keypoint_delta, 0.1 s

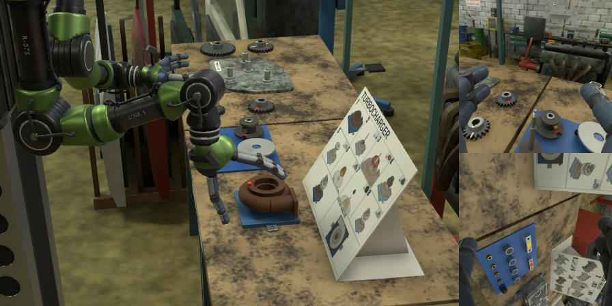R 27 806 1310, 64 76 -11, 76 -63 13, 126, tips 0 -75 146, 12 74 147, -12 74 147. L -120 800 1973, 89 0 45, 45 0 -89, 100, tips 0 59 145, 12 -58 147, -12 -58 147. Base. Camera 1028, -1 48 88, 100 2 0

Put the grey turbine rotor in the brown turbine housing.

R501500499i500500500m500500500 L501506499499501499499500499t500500501i500500500m500500500 B500500500
